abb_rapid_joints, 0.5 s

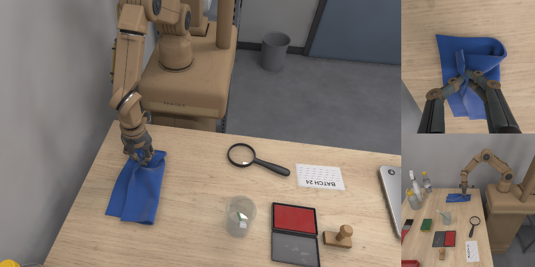R joints 6 47 96 -10 43 -106, 397 -31 36, 0 1 -100, 3 100 1, 0, tips 0 -13 122, 10 1 122, -10 0 123. Torso joints 541. Camera 823 202 695, -64 -10 -76, -16 99 0
MoveAbsJ [5.7,47.2,96.0,-10.3,42.9,-105.6], vmax, fine, tool0;
g_MoveTo 0.0;
Set_thumb [0.0,-13.0,121.7];
Set_index [9.7,0.6,122.1];
Set_middle [-9.7,-0.2,123.0];
Set_torso [541.1];

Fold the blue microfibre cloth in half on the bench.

MoveAbsJ [8.5,46.4,101.0,-9.5,38.2,-106.7], vmax, fine, tool0;
g_MoveTo 0.5;
Set_thumb [0.0,4.1,113.9];
Set_index [9.7,-10.9,116.0];
Set_middle [-9.7,-14.6,115.1];
